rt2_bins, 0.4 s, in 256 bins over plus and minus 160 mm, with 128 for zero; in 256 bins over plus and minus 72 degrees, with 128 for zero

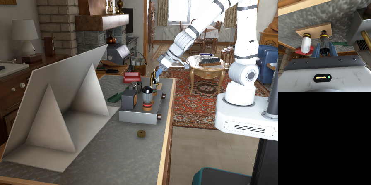R 477 197 1014, 58 1 -82, -1 100 0, 28. Camera 201 1258 1333, 30 -89 -34, -95 -32 0

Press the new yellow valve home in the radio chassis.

0 128 128 133 128 128 128 209
